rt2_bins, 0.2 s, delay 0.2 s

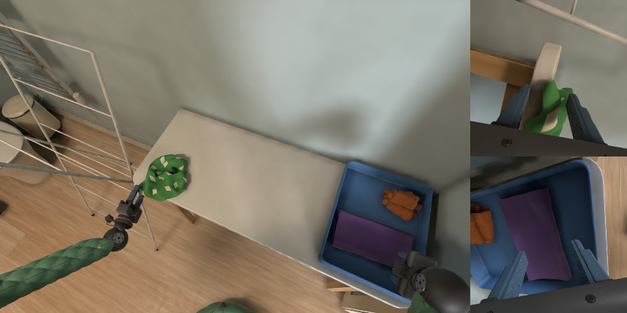R 599 -381 152, 32 0 -95, -95 -1 -32, 60. L 500 558 3, 96 24 -14, 14 4 99, 50. Base. Camera 368 -44 953, 41 27 -87, 43 -90 -8

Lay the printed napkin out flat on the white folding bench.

0 128 128 128 128 128 128 115 128 128 128 128 128 128 163 128 128 128
